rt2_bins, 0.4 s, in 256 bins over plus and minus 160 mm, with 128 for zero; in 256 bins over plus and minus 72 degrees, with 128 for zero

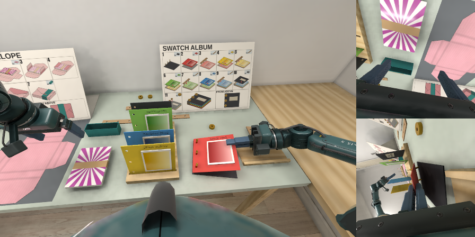R 402 -215 57, 17 94 -30, -5 -30 -95, 5. L 426 328 132, 31 0 -95, 0 100 0, 110. Base. Head -5 45. Camera 110 -7 490, 70 -6 -71, -8 -100 0

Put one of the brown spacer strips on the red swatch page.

0 129 129 127 126 128 128 186 128 128 128 128 128 128 0 128 128 128 128 128
